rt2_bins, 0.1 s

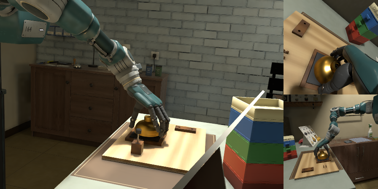R 559 -64 45, -1 0 -100, 99 -17 -1, 92, tips 16 -7 124, 21 100 126, 4 100 125, -12 100 122, -27 97 106. Base. Camera 715 -890 321, -21 96 -20, 97 23 8

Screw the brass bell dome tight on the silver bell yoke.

0 128 128 128 128 127 164 40 128 128 128 128 128 128 128 128 128 128 128 128 128 128 128 128 128 128
